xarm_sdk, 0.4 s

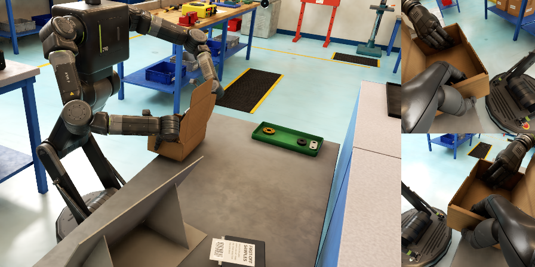R 358 -111 46, -45 1 -89, -4 100 4, 4, tips 14 39 123, 21 58 125, 4 58 124, -12 58 120, -28 56 109. L 356 114 43, -44 -2 -90, 1 100 -3, 5, tips 16 -36 123, 22 -54 125, 4 -57 122, -11 -55 121, -28 -87 110. Base. Camera 984 -1218 776, -33 82 -46, 91 41 8
right.set_servo_cartesian([357.8, -110.6, 45.6, 177.7, -26.6, -176.6])
right.set_gripper_position(34)
right.move_thumb(14.4, 39.1, 122.6)
right.move_index(21.3, 58.0, 124.9)
right.move_middle(4.1, 57.8, 124.5)
right.move_ring(-12.0, 58.4, 120.3)
right.move_little(-27.7, 56.4, 109.0)
left.set_servo_cartesian([355.7, 114.5, 42.8, -178.4, -25.9, 178.6])
left.set_gripper_position(42)
left.move_thumb(15.9, -35.9, 123.4)
left.move_index(22.3, -54.2, 125.0)
left.move_middle(4.2, -57.0, 122.4)
left.move_ring(-11.3, -54.7, 121.2)
left.move_little(-27.6, -87.4, 109.8)
base.move(0.0, 0.0, 0.0)

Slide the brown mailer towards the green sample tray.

right.set_servo_cartesian([360.3, -108.8, 45.0, 177.6, -26.6, -176.7])
right.set_gripper_position(0)
right.move_thumb(18.6, 63.0, 110.9)
right.move_index(20.2, 43.0, 118.8)
right.move_middle(4.4, 51.0, 121.3)
right.move_ring(-12.0, 58.7, 120.1)
right.move_little(-27.1, 55.0, 108.5)
left.set_servo_cartesian([357.9, 114.1, 42.0, -178.3, -25.9, 178.5])
left.set_gripper_position(0)
left.move_thumb(17.1, -60.7, 112.4)
left.move_index(19.2, -34.1, 115.0)
left.move_middle(4.2, -57.5, 122.2)
left.move_ring(-11.0, -51.4, 119.8)
left.move_little(-27.6, -88.5, 109.8)
base.move(67.8, 18.8, -3.8)
